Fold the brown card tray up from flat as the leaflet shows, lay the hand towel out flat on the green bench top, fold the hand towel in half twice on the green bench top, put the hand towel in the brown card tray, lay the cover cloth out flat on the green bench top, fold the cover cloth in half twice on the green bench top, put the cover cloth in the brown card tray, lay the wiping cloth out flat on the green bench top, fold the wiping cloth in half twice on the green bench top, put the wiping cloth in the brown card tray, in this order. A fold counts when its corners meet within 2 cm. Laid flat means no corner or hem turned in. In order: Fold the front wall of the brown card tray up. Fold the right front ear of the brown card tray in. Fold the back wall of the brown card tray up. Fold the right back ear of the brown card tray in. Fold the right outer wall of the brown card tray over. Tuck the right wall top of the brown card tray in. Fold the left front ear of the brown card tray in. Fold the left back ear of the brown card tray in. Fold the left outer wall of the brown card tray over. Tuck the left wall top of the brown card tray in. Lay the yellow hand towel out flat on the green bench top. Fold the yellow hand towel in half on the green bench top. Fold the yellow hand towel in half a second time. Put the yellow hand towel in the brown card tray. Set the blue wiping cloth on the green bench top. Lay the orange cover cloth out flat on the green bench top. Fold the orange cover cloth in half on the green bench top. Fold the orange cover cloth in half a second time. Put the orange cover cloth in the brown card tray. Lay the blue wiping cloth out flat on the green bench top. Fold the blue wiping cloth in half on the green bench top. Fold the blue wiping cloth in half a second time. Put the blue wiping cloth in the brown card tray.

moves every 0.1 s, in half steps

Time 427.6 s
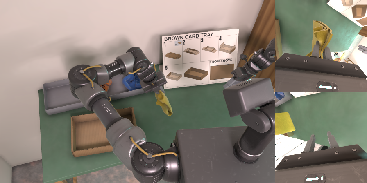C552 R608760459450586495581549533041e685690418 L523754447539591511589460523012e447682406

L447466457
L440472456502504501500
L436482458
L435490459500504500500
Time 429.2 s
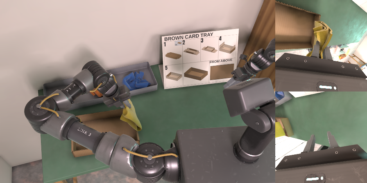C552 R608760459450586495581549533041e685690418 L484750424540592507590460516012e419681371

L471504491
L445514484500502500500
L434536482
L438558486
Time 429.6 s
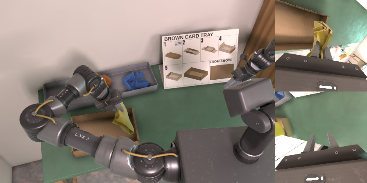C552 R608760459450586495581549533041e685690418 L475753422540591507590460516012e416683365

L448568489
L456570493
L459564496
L457556494502502501500
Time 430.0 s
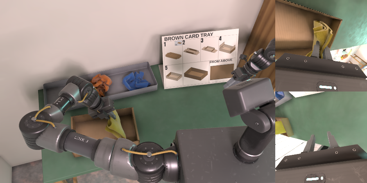C552 R608760459450586495581549533041e685690418 L466767420540592506590460516012e415688361

L451546492500502503500
L447540491500502506500
L447534491500502506500
L450532491500500506500
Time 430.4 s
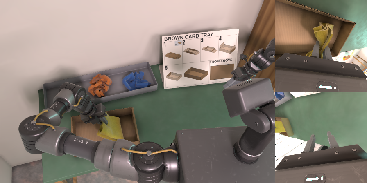C552 R607760459450586495581549533041e685690418 L455776419538592506591462515012e414691358

L453532493499500507500
L457532494499500507500
L460530494499502507500
L463528494500502506500
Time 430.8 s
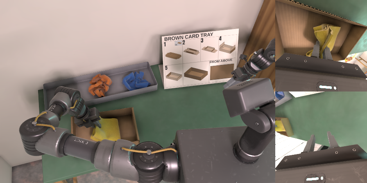C552 R608760459450586495581549533041e685690418 L445783417534594505593466515012e414692358

L466526494500502506500
L468524494499500507500
L470522495499500507500
L473520495500500506500
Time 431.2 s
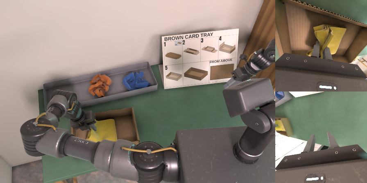C552 R607760459450586495581549533041e685690418 L440787416531595505594469516012e414693358

L473520495500500506500
L473518495499500507500
L474518496499500507500
L479516497
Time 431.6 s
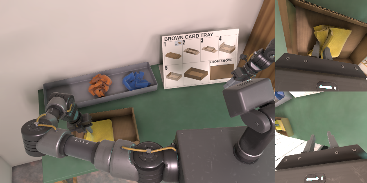C552 R607760459450586495581549533041e685690418 L434791415527596505595472516012e414694358

L487512497499500504500
hold
hold
hold
L493500499499500504500e500506497
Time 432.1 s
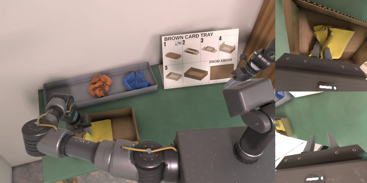C552 R608760459450586495581549533041e685690418 L433792415527596504595473516012e414695358

L489500498499500507532
L490500499499500510500
L496496502499500510500
L502498501499500507500
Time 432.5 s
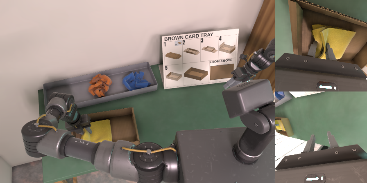C552 R607760459450586495581549533041e685690418 L431792415522598504596478516035e414695358

hold
hold
hold
hold
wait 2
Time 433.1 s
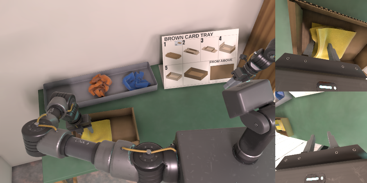C552 R607760459450586495581549533041e685690418 L431792415520598504596479516044e414695358

L498494499499500504505
L496488499498500506504
L496482499499500507500
L496480499499500507500
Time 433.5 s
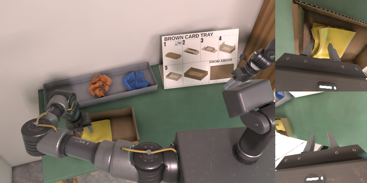C552 R607760459450586495581549533041e685690418 L431790415516599503597483517048e414695358

L494476498499500507503
L494474498499500504507
L489468498
L484466497499500502500
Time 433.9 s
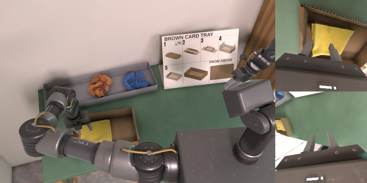C552 R608760459450586495581549533041e685690418 L429785414514599502598486517055e414693357

L486464498
L491464498
L496464502
L497466503500500497504
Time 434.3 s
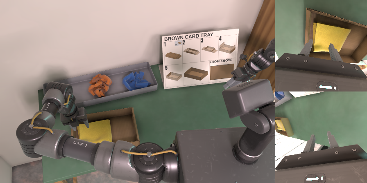C552 R607760459450586495581549533041e685690418 L427777414513599502598486517055e413690355

L499470504501500496500
L496474505501500496500
L499480504500500497497
L499486504500500497500
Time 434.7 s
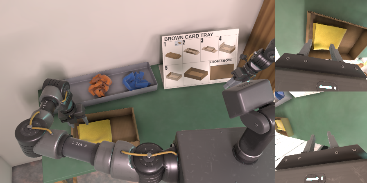C552 R607760459450586495581549533041e685690418 L427772415516599503597484517059e413689355

L500492503
hold
hold
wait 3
L505488512503500503504
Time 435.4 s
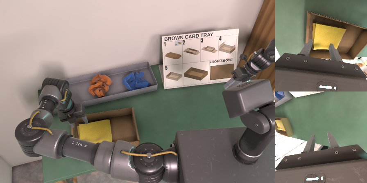C552 R607760459450586495581549533041e685690418 L426771415517599503597483516056e413689355

L512474526507500504500
L520464538512500505500
L523460547513500506500
Re501500498 L528460556515500507500e507482525
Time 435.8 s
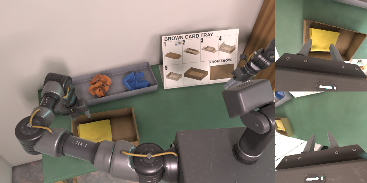C552 R607760459450586495581549533041e685690418 L429766421514599509598485516060e413687357

L532462567515500507500
L539472577516500509500e516480546
L546482585516500509503
L552490590516502509500
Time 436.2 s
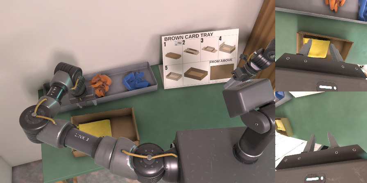C552 R607760459450586495581549533041e685690418 L437759437507598520598490514060e416684366

L556494594515502507505
L562492594515502507500e538490573
L562492591513502506500
L560492584513504506500
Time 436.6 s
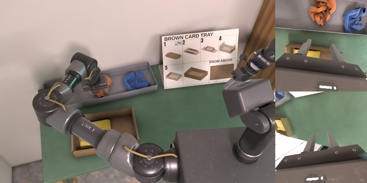C552 R607760459450586495581549533041e685690418 L449758456503596529599493512065e424682380

L558496577510504504500
L551500563507502504500
L545500555506502502504
L537500546503502503500
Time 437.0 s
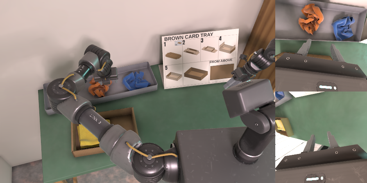C552 R608760459450586495581549533041e685690418 L459757468501594534599495510065e433683392

L531498538503502503500
L518498521502502501497
hold
hold
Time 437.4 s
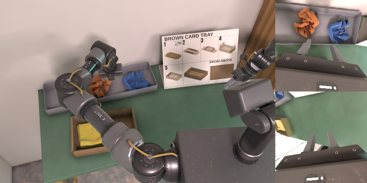C552 R608760459450586495581549533041e685690418 L464757475501594535600496508066e437682397

L498500499
hold
hold
hold
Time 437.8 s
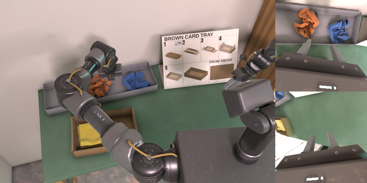C552 R608760459450586495581549533041e685690418 L464757475501594535600496508066e437683397

L515502510
L528504522498500499503
L545508534497500500500
L554512542496500499492
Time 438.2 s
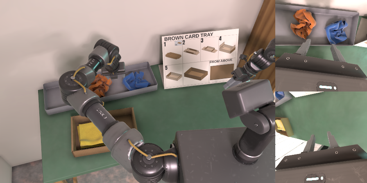C552 R607760459450586495581549533041e685690418 L467758478501594535600496508069e441683401

L567522548496500499500
L574530552496500499489
L576536550494500500500
L574538549496500499500
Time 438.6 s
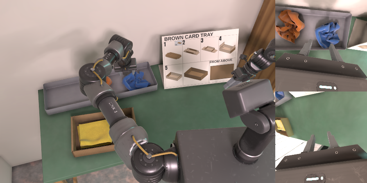C552 R608760459450586495581549533041e685690418 L481763488502595531600495508058e457686413

L567540539496500499500
L557540531496500499496
L543534521
L532528515
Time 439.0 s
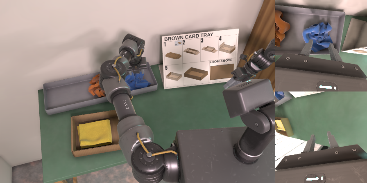C552 R608760459450586495581549533041e685690418 L495772496503596527600495508054e474691420

L515516507
L506506502
L500498500500500500500
L500498500
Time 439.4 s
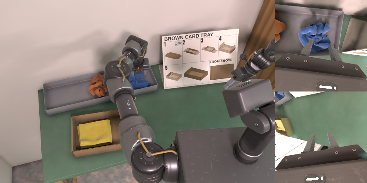C552 R607760459450586495581549533041e685690418 L497774497503596528600495508054e476692421

hold
hold
L513510503500496503494
L526522507500492503485
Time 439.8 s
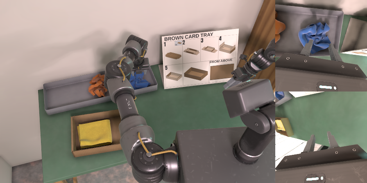C552 R607760459450586495581549533041e685690418 L497774497502596528599495509054e478693422

L542538510500486506500
L542548513499482507495
L538562512499482507500
L523564510499484507500
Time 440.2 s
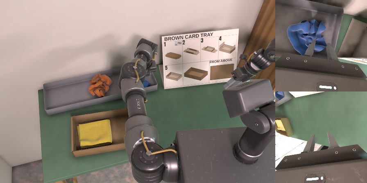C552 R608760459450586495581549533041e685690418 L505783499495596527598499520038e493699424

L512560505500488506500e585550500
L505546504500492503500e576544495
L502530501
L503516503
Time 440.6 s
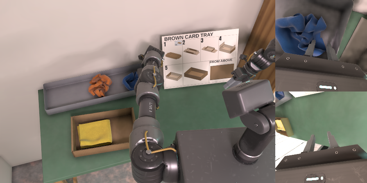C552 R608760459450586495581549533041e685690418 L507794500492596526597502526038e508708423

L500510500e508508497
L500510500
hold
L500504500
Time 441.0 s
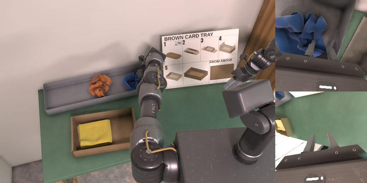C552 R608760459450586495581549533041e685690418 L507795500491596526597502526038e511710423

hold
hold
hold
L500500500500500500495
L497500500
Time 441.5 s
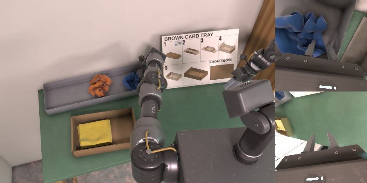C552 R608760459450586495581549533041e685690418 L507795500491596526597502526038e511710423

L496502499500500500490e490498502
L493502499
L493502499500500500495
L493502499
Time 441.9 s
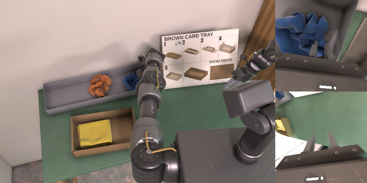C552 R608760459450586495581549533041e685690418 L506795500491596526597502526023e509710423

L494502498500500500495
L494502498
L494502498500500500495
L491502498
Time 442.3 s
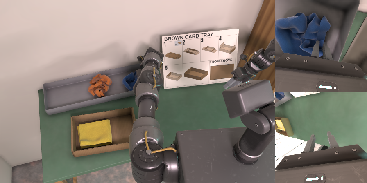C552 R608760459450586495581549533041e685690418 L505795500491596526597502526013e506709423

L493502499500500500496
L494502498
L494502498500500500495
L493502496
